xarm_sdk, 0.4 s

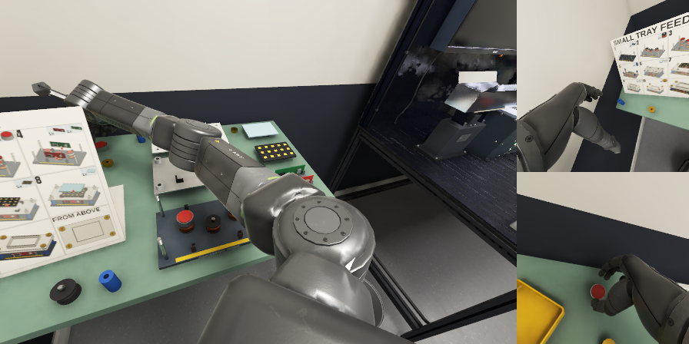R 756 -433 49, 32 19 -93, 50 -87 -1, 48, tips 15 15 124, 24 78 125, 7 78 125, -10 40 66, -22 39 59. L 500 125 314, 0 0 -100, -100 0 0, 96, tips 15 12 123, 21 -106 124, 4 -106 125, -13 -107 122, -28 -104 102. Base. Head -67 40. Camera 86 -80 488, 22 -71 -67, -91 -39 11
right.set_servo_cartesian([756.5, -433.5, 49.2, -179.6, -21.8, 29.7])
right.set_gripper_position(425)
right.move_thumb(15.0, 15.1, 124.2)
right.move_index(24.0, 78.0, 125.1)
right.move_middle(6.8, 78.3, 125.2)
right.move_ring(-10.3, 40.1, 66.0)
right.move_little(-21.6, 38.5, 59.0)
left.set_servo_cartesian([500.4, 125.2, 314.1, 179.9, 0.0, -90.0])
left.set_gripper_position(850)
left.move_thumb(15.1, 12.0, 123.1)
left.move_index(21.1, -105.6, 124.2)
left.move_middle(4.0, -106.2, 125.3)
left.move_ring(-12.5, -106.9, 121.5)
left.move_little(-28.1, -104.4, 102.2)
base.move(0.0, 0.0, 0.0)
head.move(-67.1, 39.8)

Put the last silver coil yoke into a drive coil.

right.set_servo_cartesian([756.2, -433.6, 46.6, -179.7, -21.8, 29.1])
right.set_gripper_position(422)
right.move_index(23.9, 77.5, 125.1)
right.move_middle(6.8, 78.0, 125.2)
right.move_ring(-10.3, 40.1, 65.7)
right.move_little(-21.3, 38.6, 59.1)
left.set_servo_cartesian([500.4, 125.5, 314.0, 179.9, 0.0, -90.0])
base.move(0.0, -0.1, 0.0)
